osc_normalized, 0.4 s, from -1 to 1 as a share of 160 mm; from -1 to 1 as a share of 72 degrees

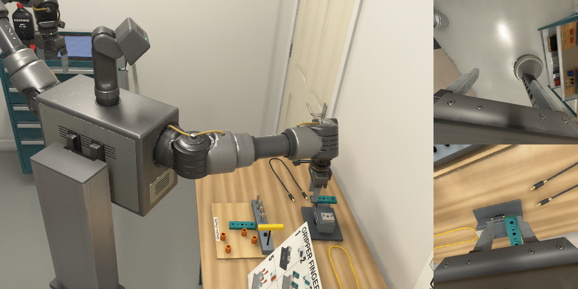R 564 -500 129, 0 -1 -100, 87 49 0, 48. L 346 530 445, 0 0 -100, 0 -100 0, 110. Base. Camera -740 -729 1201, 74 37 -57, 48 -87 6

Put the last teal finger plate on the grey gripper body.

[-0.478, 0.520, -0.045, 0.002, 0.002, 0.007, 0.13, 0.000, 0.000, 0.000, 0.000, 0.000, 0.000, -1.00, 0.000, 0.000, 0.000]
